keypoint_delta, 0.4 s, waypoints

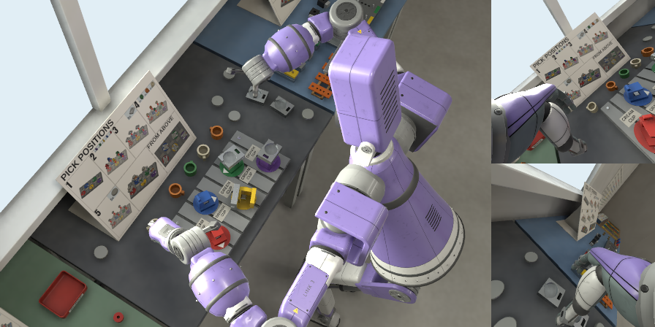R 82 1502 1076, 1 100 -1, 28 1 96, 88, tips 15 -5 124, 24 99 126, 6 99 125, -10 40 66. L -165 1440 512, -1 100 0, 75 1 -66, 63, tips 15 -8 125, 23 -86 125, 7 -86 125, -10 -40 66. Base. Camera 1623, 2 89 46, 100 -2 0

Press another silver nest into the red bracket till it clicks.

R503549518494501509507499495t499499501i500500500m500500500r500500500 L500500500503500497496500503t500500500i500500500m500499500r500500500
